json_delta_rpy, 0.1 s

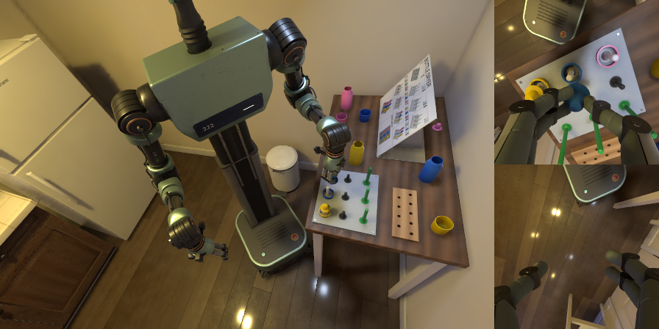R 332 -271 157, 0 0 -100, 34 94 0, 72, tips 0 -45 146, 12 44 146, -12 44 146. L 277 279 155, 0 0 -100, -30 95 0, 11, tips 0 16 145, 12 -12 147, -12 -13 147. Base. Camera 709 -85 994, -63 9 -77, 40 89 -23

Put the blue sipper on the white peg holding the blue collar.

{"right": {"position": {"x": -0.2, "y": -0.4, "z": 0.0}, "grip": 0.58}, "left": {"position": {"x": -0.2, "y": -0.4, "z": 0.2}, "grip": 0.00}}
